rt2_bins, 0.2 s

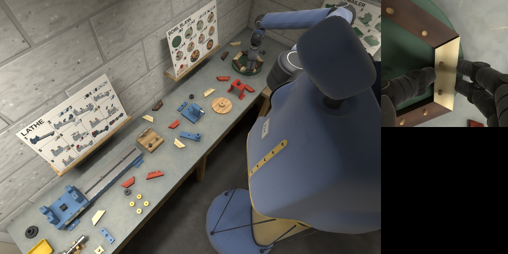R 53 -922 901, 1 1 -100, 4 100 2, 23, tips 0 -22 175, 15 23 177, -15 24 177. Base. Camera 370 380 2106, 4 -53 -84, -100 -8 0

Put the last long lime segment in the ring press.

0 128 128 126 128 128 128 240 128 128 128 128 128 128 128 128 128 128 128 128
